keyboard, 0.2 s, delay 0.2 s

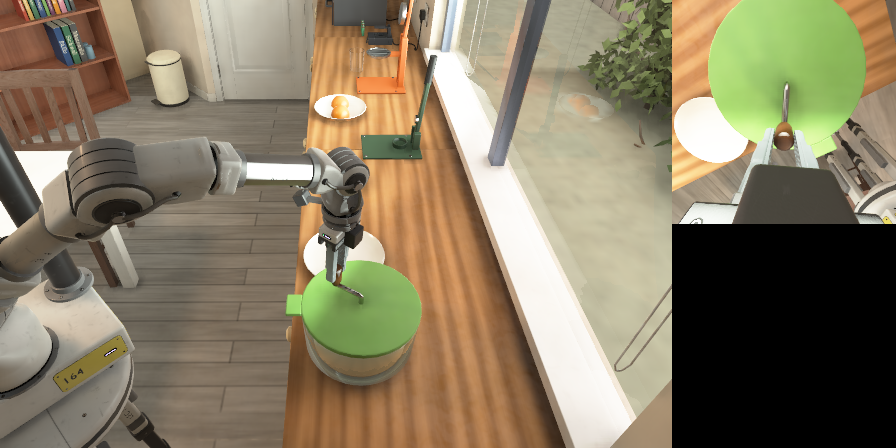R 0 681 629, -6 100 4, -57 0 -82, 25. Camera 1786, 0 66 75, 100 0 0

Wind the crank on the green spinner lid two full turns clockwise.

> d23 w6 e24 x25
